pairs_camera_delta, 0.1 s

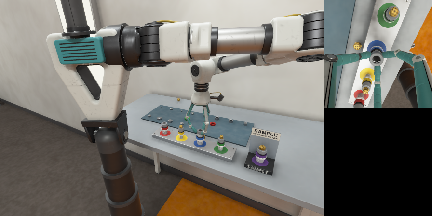R 176 108 849, 6 91 41, -71 33 -63, 25, tips 0 -23 198, 16 7 198, -15 7 197. Base. Camera 561, -8 -90 -42

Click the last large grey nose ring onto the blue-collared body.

position x=+1 y=+2 z=+1 grip=-15 thumb thumb_x=+0 thumb_y=+26 thumb_z=-9 index index_x=-29 index_y=-20 index_z=-15 middle middle_x=+28 middle_y=-20 middle_z=-14
